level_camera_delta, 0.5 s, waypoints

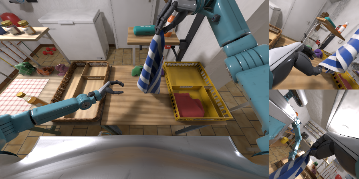R 96 169 369, -59 77 -24, -71 -64 -29, 0, tips 17 43 123, 21 56 125, 5 47 126. L -83 476 315, 98 22 2, 4 -6 -100, 42, tips 15 -19 124, 21 -75 125, 4 -76 125. Base. Head 0 57. Camera 661, 0 84 54, 100 0 0

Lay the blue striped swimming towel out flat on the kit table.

R500500500t502527486i499480490m501489493 L623577511469488449499t500500500i500500500m500502500 B500500500
